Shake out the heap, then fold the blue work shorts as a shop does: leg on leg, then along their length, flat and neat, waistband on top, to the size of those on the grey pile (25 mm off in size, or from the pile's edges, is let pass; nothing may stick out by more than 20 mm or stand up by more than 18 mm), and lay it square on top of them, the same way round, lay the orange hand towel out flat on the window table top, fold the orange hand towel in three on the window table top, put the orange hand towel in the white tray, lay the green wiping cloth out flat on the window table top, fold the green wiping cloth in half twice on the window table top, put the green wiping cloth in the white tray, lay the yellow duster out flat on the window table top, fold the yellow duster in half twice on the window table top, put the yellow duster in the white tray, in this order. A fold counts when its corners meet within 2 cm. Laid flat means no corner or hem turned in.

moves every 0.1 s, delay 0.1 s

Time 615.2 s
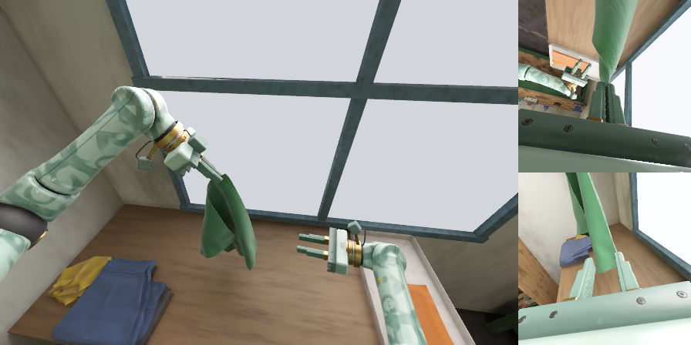C537 R531628331406516530531500595031e569616243 L478576343556582504492500600002e398565298 E508538

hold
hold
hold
L501501499497499502500
L502502498494498503500
L504503497491497505500
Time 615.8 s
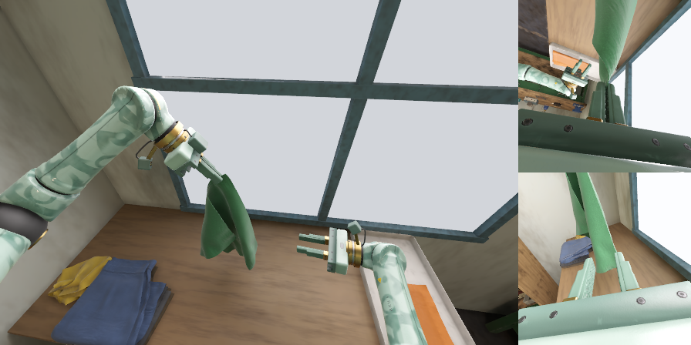C537 R531628331406516530531500595031e569616243 L478576343556583503491502600002e398564298 E508538

L505505496488496506500
L505505496486495507500
L505505496486495507500
L505504496486495507500
L506504496486495507500
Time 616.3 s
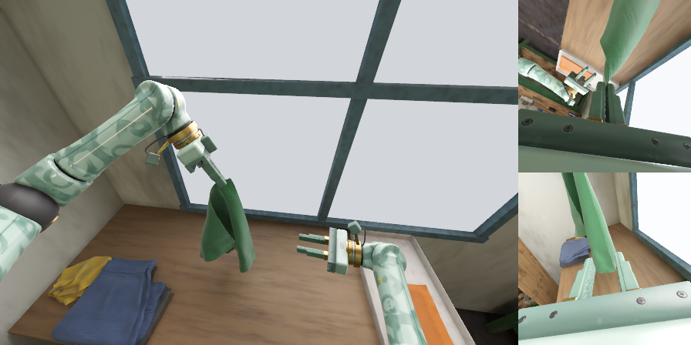C537 R531628331406516530531500595031e569616243 L480579341547588488482522596002e403559304 E508538

L506504496486495506500
L505504496486495506500
L505503496487496507500
L505503497487496507500
L505503497486495507500
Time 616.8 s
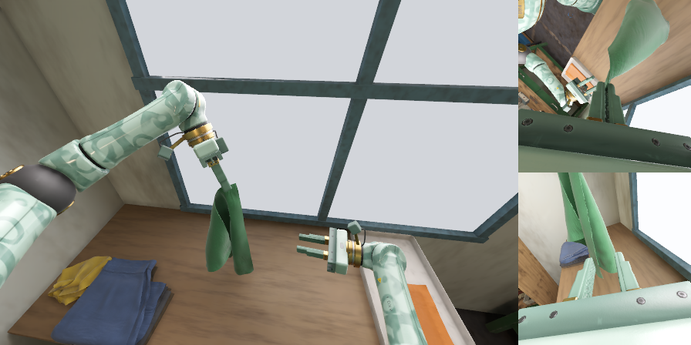C537 R531628331406516530531500595031e569616243 L483581339538587469470543585002e410554309 E508538

L506502496486495506500
L506502496486495506500
L505502496487496506500
L503502497491497505500
L502501498496498503500e507504502
